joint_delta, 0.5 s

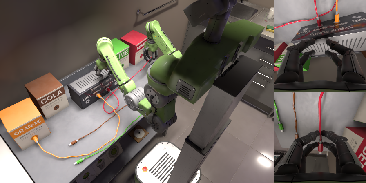R joints 5 -14 87 45 103 165 90, 498 -237 128, 0 -2 -100, 99 16 0, 2, tips 18 -8 147, 18 9 147, -18 14 146, -18 -13 146. L joints -4 -10 82 59 124 151 19, 549 137 197, 29 -13 -95, 27 96 -4, 28, tips 18 22 147, 18 -22 146, -18 -22 147, -18 22 146. Torso joints 706. Base. Camera -212 684 1025, 45 -51 -73, -72 -69 4

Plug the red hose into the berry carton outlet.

R528527517445527474289498t500530481i500460472m500463478r500537477 L383653385482541409654501t500500500i500500500m500500500r500500500 B500500500
